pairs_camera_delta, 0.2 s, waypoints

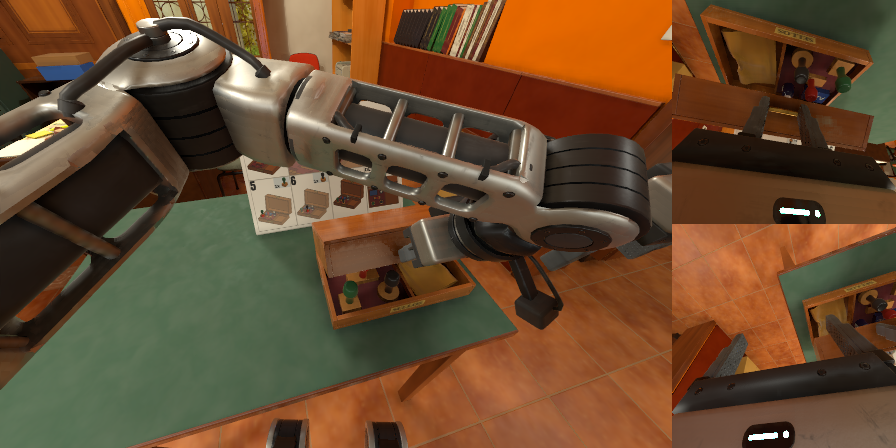R 335 39 289, -4 57 82, -99 11 -12, 110. L 130 43 347, -12 30 95, -97 17 -18, 40. Base. Camera 427, 0 -73 -68

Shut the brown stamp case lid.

R: position x=+0 y=+0 z=+0 | L: position x=+3 y=+17 z=+2 rotation rx=+2.0 ry=-0.3 rz=+0.4 grip=-2 | base forward=+0 left=+0 turn_left=+0.0
